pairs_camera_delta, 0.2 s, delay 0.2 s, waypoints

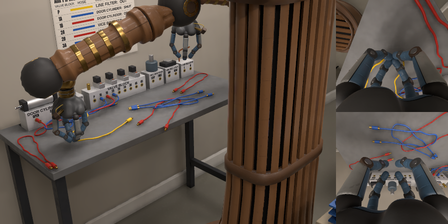R 80 -274 2008, -4 88 47, -100 -5 2, 33, tips 0 -26 179, 26 0 179, 0 26 179, -26 0 179. L -368 103 1637, 4 91 40, -81 26 -52, 6, tips 0 15 173, 10 0 171, -1 -10 171, -10 0 171. Base. Camera 766, -4 -92 -40

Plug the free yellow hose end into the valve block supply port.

R: position x=+0 y=+0 z=+1 grip=+1 thumb thumb_x=+0 thumb_y=+0 thumb_z=+0 index index_x=+0 index_y=+0 index_z=+0 middle middle_x=+0 middle_y=+0 middle_z=+0 ring ring_x=+0 ring_y=+0 ring_z=+0 | L: position x=+27 y=-68 z=+3 rotation rx=-0.4 ry=-0.1 rz=-0.1 grip=+25 thumb thumb_x=+0 thumb_y=+11 thumb_z=+6 index index_x=+16 index_y=+0 index_z=+8 middle middle_x=+1 middle_y=-16 middle_z=+8 ring ring_x=-16 ring_y=+0 ring_z=+8 | base forward=+0 left=+0 turn_left=+0.0
